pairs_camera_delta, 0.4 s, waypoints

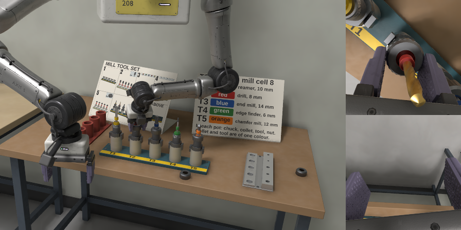R -259 150 905, -6 93 37, -100 -5 -4, 94. L -144 44 1444, -19 69 70, 95 -6 32, 42. Base. Camera 736, 6 -92 -38

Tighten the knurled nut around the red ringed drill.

R: position x=+0 y=+0 z=+0 | L: position x=-11 y=-1 z=+2 rotation rx=-3.1 ry=+47.6 rz=+19.4 grip=-10 | base forward=+0 left=+0 turn_left=+0.0
